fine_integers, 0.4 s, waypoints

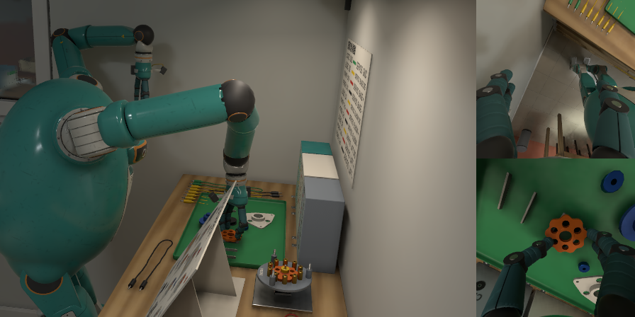R 433 -151 32, 3 -10 -99, -19 98 -10, 56, tips 0 -12 146, 12 55 148, -12 67 147. L 253 375 298, 0 0 -100, 0 -100 0, 126, tips 0 75 145, 12 -74 147, -12 -74 147. Base. Camera -51 -1385 691, 34 89 -31, 94 -34 7
43295,-15097,3198,-2975,31062,-1624,5592,0,-1196,14619,1152,5491,14761,-1151,6721,14710,25269,37535,29834,-31390,1,-22,12610,0,7514,14545,1152,-7402,14656,-1151,-7402,14656,0,0,0

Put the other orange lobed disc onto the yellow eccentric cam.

43241,-15124,3437,-2910,31080,-1604,4177,0,-1046,14493,1152,4520,14842,-1151,6711,14718,25257,37560,29857,-31390,1,-31,12610,0,7514,14545,1152,-7402,14657,-1151,-7402,14656,-6,-12,0
